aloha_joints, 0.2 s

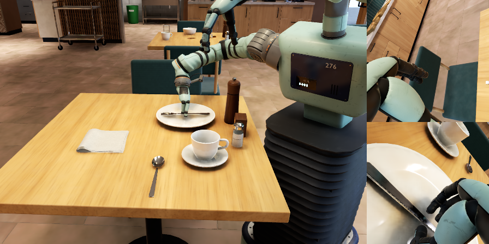R joints -33 64 37 125 117 -69 -26, 319 -415 16, 0 0 -100, 69 73 0, 12, tips 14 22 91, 14 56 92, 5 36 62. L joints 137 34 -75 75 122 -113 109, 557 -56 375, 0 0 -100, -100 0 0, 81, tips 13 10 103, 18 -89 104, 3 -90 105. Torso joints 131. Camera 1046 359 492, -61 -66 -43, -74 68 0
[2.399, 0.589, -1.304, 1.314, 2.136, -1.972, 1.894, 1.00, 0.013, 0.010, 0.103, 0.018, -0.089, 0.104, 0.003, -0.090, 0.105, -0.581, 1.116, 0.643, 2.186, 2.046, -1.204, -0.457, 0.15, 0.014, 0.022, 0.091, 0.014, 0.056, 0.092, 0.005, 0.036, 0.062, 0.131]

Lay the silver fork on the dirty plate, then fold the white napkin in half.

[2.398, 0.590, -1.304, 1.315, 2.136, -1.972, 1.895, 1.00, 0.013, 0.010, 0.103, 0.018, -0.089, 0.104, 0.003, -0.090, 0.105, -0.609, 1.136, 0.707, 2.202, 2.090, -1.224, -0.430, 0.17, 0.014, 0.020, 0.091, 0.014, 0.058, 0.092, 0.005, 0.036, 0.062, 0.131]
